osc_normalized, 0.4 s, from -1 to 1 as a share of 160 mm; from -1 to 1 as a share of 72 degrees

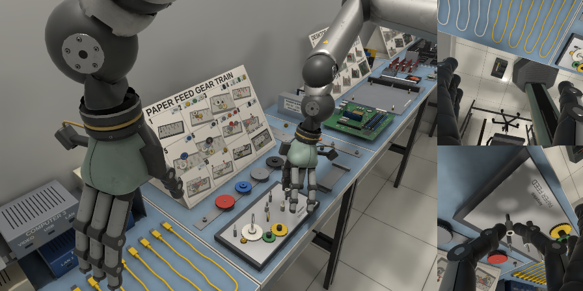R 413 -97 862, 15 24 -96, -65 76 9, 7, tips 0 -13 144, 23 86 141, 0 11 146, -23 86 141. L 474 341 1121, 0 0 -100, 0 -100 0, 126, tips 0 76 145, 23 -74 147, 0 -74 147, -23 -74 147. Base. Camera 233 533 1426, 44 -71 -55, -87 -49 -5

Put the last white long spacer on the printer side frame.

[-0.001, -0.001, -0.038, 0.000, 0.000, 0.000, 1.00, 0.000, 0.000, 0.000, 0.000, 0.000, 0.000, 0.000, 0.000, 0.000, 0.000, 0.000, 0.000, 0.000, 0.000, 0.000, 0.000, 0.000, 0.000, -1.00, 0.000, 0.000, 0.000, 0.000, 0.000, 0.000, 0.000, 0.000, 0.000, 0.000, 0.000, 0.000, 0.000, 0.000, 0.000]
